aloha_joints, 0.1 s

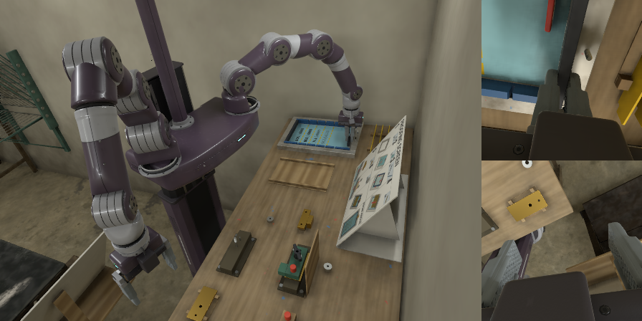R joints 43 21 14 110 0 34 -43, 322 -432 297, 0 0 -100, 0 -100 0, 94. L joints 61 66 21 66 0 27 46, 284 591 56, 0 0 -100, 96 29 0, 10. Torso joints 893. Base. Camera 822 -565 904, -60 55 -59, 75 65 -15
[1.064, 1.149, 0.368, 1.149, -0.001, 0.476, 0.805, 0.11, 0.751, 0.362, 0.250, 1.929, -0.001, 0.601, -0.751, 1.00, 0.893, 0.000, 0.000, 0.000]

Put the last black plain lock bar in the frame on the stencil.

[1.065, 1.164, 0.368, 1.138, -0.002, 0.470, 0.805, 0.00, 0.751, 0.362, 0.250, 1.929, -0.001, 0.601, -0.751, 1.00, 0.893, 0.000, 0.000, 0.000]
